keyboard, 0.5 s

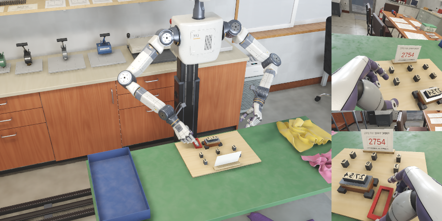R 154 1213 1550, 64 76 16, 24 0 -97, 67, tips 15 -10 124, 15 100 125, 7 44 74, -10 40 66, -21 39 59. L 438 1132 1589, -73 64 -23, -30 0 95, 28, tips 15 -17 124, 15 -76 126, 6 -43 74, -10 -40 66, -22 -39 59. Base. Camera 1260, 0 55 84, 100 1 0

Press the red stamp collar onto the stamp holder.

R> d9 f21 w1
